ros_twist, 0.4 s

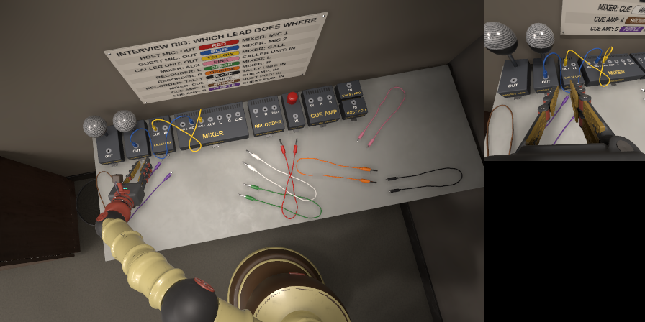R 517 593 141, 75 0 -66, 13 -98 14, 27. Base. Camera 327 219 1294, 21 3 -98, 11 -99 -1

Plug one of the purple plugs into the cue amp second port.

twist: {linear: {x: 0.023, y: -0.099, z: -0.012}, angular: {x: -0.06, y: 0.63, z: -0.23}}
gripper: {position: 0.024}
cmd_vel: {linear: {x: 0.000, y: 0.000}, angular: {z: 0.000}}
